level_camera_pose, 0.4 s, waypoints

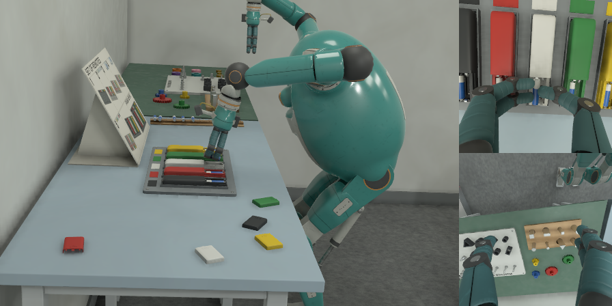R 106 307 2512, 0 100 0, -2 0 -100, 126, tips 0 -75 146, 12 74 147, -12 74 147. L -26 494 1578, -27 96 -1, -7 -1 100, 4, tips 0 12 129, 12 -9 131, -12 -10 130. Base. Camera 537, 2 29 96, 100 -6 0
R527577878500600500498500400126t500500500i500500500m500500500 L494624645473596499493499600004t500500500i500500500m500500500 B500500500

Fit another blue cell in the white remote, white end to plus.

L494625645472596499493499600000t500495497i500504498m500503499
